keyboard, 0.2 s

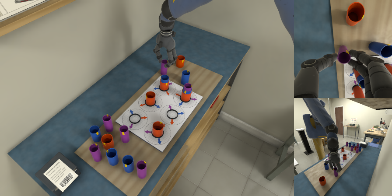R 96 785 951, 1 100 0, 74 0 -67, 29, tips 0 -26 176, 15 27 178, -15 25 177. Camera 887, 0 76 65, 100 0 0

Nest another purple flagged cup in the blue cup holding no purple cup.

> r16 s1 k1 q2 x15 thumb 0 -3 1 index 0 2 0 middle 0 2 1
